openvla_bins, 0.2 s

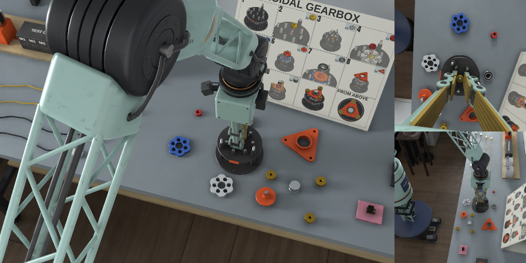R 105 15 1292, 6 51 86, 29 -83 48, 19. Camera 1204, -6 -51 -86

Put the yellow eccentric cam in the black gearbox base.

128 128 128 128 128 128 49
